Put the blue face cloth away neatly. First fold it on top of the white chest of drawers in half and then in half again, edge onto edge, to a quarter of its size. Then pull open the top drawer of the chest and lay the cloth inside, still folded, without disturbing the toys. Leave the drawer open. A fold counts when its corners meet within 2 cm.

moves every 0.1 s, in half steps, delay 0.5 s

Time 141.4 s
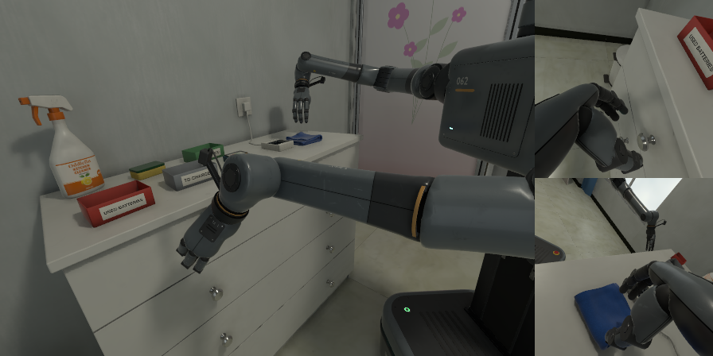C521 R534535521497600493463492407060t517509624i527585625m506585625r484585621e619504512 L455575360477561576563450560064t517493624i527413625m506413625r484413621e560532293

R500500500 L499502503
L496512520
L491524537
L487530544
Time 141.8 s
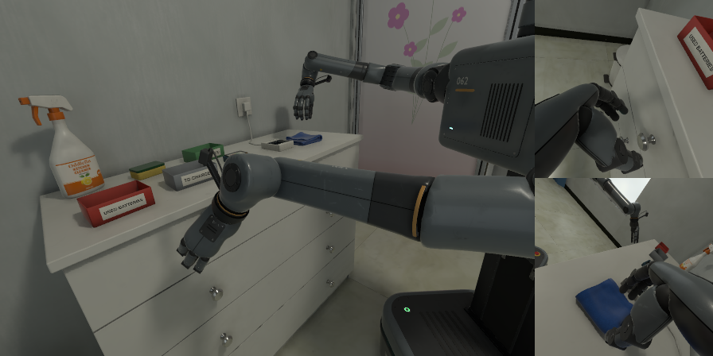C521 R536534523495600491456490411060t517509624i527585625m506585625r484585621e623504512 L455575360477561575563450560064t517493624i527413625m506413625r484413621e560532293

L489530543
L492524535
L492520526
L494516520
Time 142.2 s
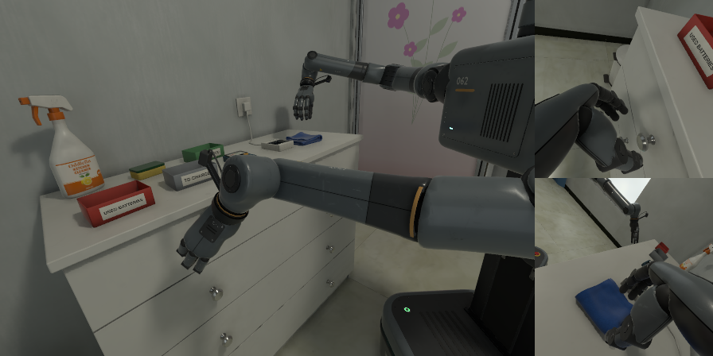C521 R536534523495600491456490411060t517509624i527585625m506585625r484585621e622504512 L454578364477561576563450560064t517493624i527413625m506413625r484413621e559534296

L495512518
L497506508
hold
hold
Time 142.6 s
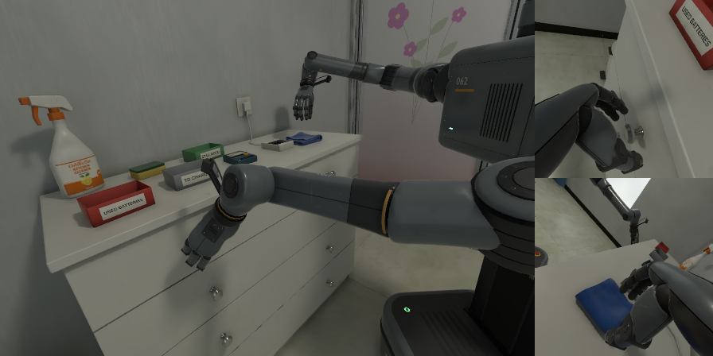C521 R536534523496600491456490411060t517509624i527585625m506585625r484585621e622504512 L451583372477561576563450560064t517493624i527413625m506413625r484413621e556537304

Lt500497500i500503500m500503500r500503500
L500500500t500495500i500505500m500505500r500505500
Lm500505500
Lt500495500i500505500m500505500r500505500
